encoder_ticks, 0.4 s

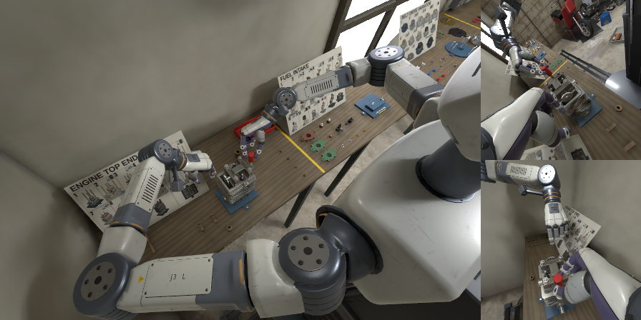R joints 78 34 -100 99 114 -33 2, 449 44 254, -48 36 -80, 58 81 2, 7, tips 15 31 124, 15 62 125, 7 44 64, -10 42 58, -21 41 53. L joints 66 59 -79 97 111 -66 -69, 478 225 229, 0 0 -100, 13 99 0, 13, tips 16 -26 124, 21 -67 126, 6 -43 74, -9 -40 66, -22 -40 60. Torso joints 870. Base. Camera 88 344 950, 44 -31 -84, -58 -82 0
2930,2430,915,3171,3349,1677,2068,7,15,31,124,15,62,125,7,44,64,-10,42,58,-21,41,53,2795,2720,1151,3157,3311,1302,1258,13,16,-26,124,21,-67,126,6,-43,74,-9,-40,66,-22,-40,60,870,0,0,2048

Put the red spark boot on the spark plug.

2920,2432,923,3165,3357,1674,2053,0,16,39,122,16,55,123,7,44,64,-10,41,59,-21,41,53,2795,2720,1151,3157,3311,1302,1258,13,15,-26,124,20,-66,125,6,-43,74,-10,-40,66,-22,-39,60,870,0,0,2048
